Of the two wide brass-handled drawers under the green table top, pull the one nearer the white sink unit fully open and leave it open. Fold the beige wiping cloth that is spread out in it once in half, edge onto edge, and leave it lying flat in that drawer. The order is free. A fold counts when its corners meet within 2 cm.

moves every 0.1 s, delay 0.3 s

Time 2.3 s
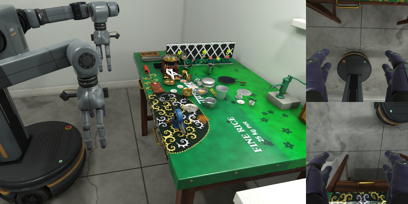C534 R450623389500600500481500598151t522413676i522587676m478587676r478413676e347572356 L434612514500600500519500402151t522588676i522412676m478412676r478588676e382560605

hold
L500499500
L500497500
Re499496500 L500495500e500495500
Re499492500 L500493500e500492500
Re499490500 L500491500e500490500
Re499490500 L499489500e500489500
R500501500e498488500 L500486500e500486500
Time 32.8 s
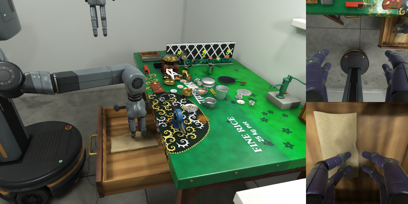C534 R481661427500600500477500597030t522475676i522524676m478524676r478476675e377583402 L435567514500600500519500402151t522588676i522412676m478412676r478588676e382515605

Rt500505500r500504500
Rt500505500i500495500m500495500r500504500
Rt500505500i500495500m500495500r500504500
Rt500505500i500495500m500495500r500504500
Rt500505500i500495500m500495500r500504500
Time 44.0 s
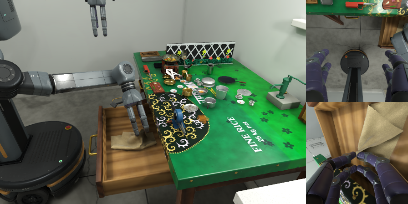C534 R488647412530575441489564576000t522490677i522508676m478507676r478493676e377580398 L435567514500600500519500402151t522588676i522412676m478412676r478588676e382515605

R497512516505500501500
R498513514506500501500
R498514512507500501500
R498513510507500501500
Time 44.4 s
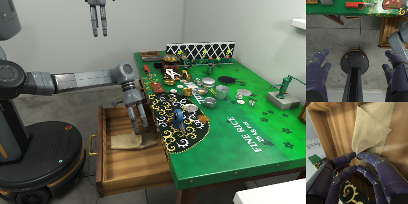C534 R487650418529577444489561578000t522490677i522508676m478507676r478493676e377582400 L435567514500600500519500402151t522588676i522412676m478412676r478588676e382515605

R498511507506500501500
R499508504505500501500
R500504502503500500500
hold
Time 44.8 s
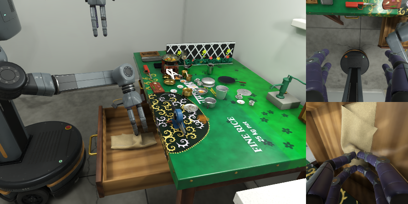C534 R486656423528582450488554583000t522490677i522508676m478507676r478493676e376584402 L435567514500600500519500402151t522588676i522412676m478412676r478588676e382515605

hold
hold
R500491499503500501500
R500482498507500501500
R501477491510500501500
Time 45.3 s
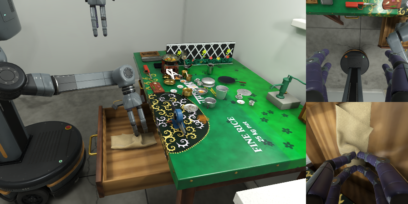C534 R486658424528584454488550586000t522490677i522508676m478507676r478493676e376584402 L435567514500600500519500402151t522588676i522412676m478412676r478588676e382515605

R502477485512500502500
R505477480514500503500
R505481477516500503500
R506483473516500503500
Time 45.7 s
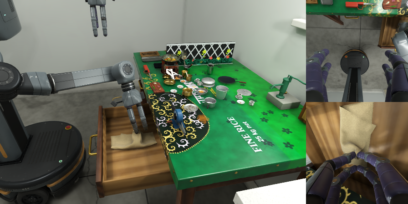C534 R486654424527588460488544589000t522490677i522509677m478507676r478493676e374582398 L435567514500600500519500402151t522588676i522412676m478412676r478588676e382515605

R506486470516500503500
R506490469516500503500
R506495468516500502500
R507500468516500502500
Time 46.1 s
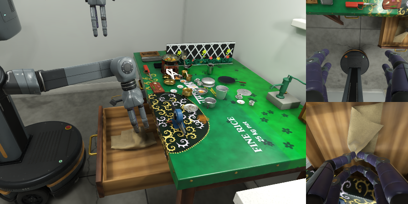C534 R488645415524595480487524596000t522490677i522509677m478507676r478493676e371577389 L435567514500600500519500402151t522588676i522412676m478412676r478588676e382515605

R506504468516500503500
R506507470515500503500
R506510472514500502500
R505513476513500502500
